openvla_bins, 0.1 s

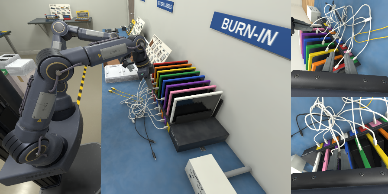R 26 -57 698, 30 76 58, 12 -63 76, 6. L -90 -184 857, 51 86 -6, -41 31 86, 24. Base. Camera 607, 1 -77 -64

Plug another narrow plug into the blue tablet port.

131 130 131 128 118 120 7 128 128 128 128 128 128 55 128 128 128
